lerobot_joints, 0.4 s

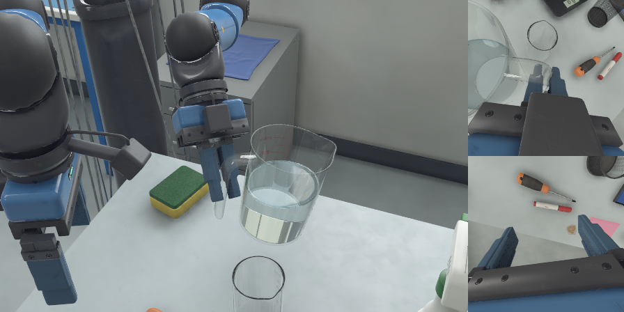R joints 0 49 65 0 -114 108, 684 -215 1143, 0 0 -100, 95 -31 0, 94. L joints -30 8 105 -18 -71 31, 581 -1 1061, 71 -8 -70, -2 -100 9, 14. Torso joints 819. Camera 1092 -190 1568, -72 29 -63, 39 92 -2
{"right_j1.pos": 0.0, "right_j2.pos": 48.9, "right_j3.pos": 65.0, "right_j4.pos": 0.0, "right_j5.pos": -113.9, "right_j6.pos": 107.8, "right_grip.pos": 100, "left_j1.pos": -30.2, "left_j2.pos": 8.2, "left_j3.pos": 104.5, "left_j4.pos": -17.8, "left_j5.pos": -70.5, "left_j6.pos": 30.5, "left_grip.pos": 15, "t1.pos": 819.0}

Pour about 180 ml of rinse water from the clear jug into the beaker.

{"right_j1.pos": 0.0, "right_j2.pos": 48.7, "right_j3.pos": 65.3, "right_j4.pos": 0.0, "right_j5.pos": -114.1, "right_j6.pos": 107.8, "right_grip.pos": 100, "left_j1.pos": -29.7, "left_j2.pos": 6.3, "left_j3.pos": 108.4, "left_j4.pos": -4.8, "left_j5.pos": -69.2, "left_j6.pos": 18.6, "left_grip.pos": 0, "t1.pos": 819.2}
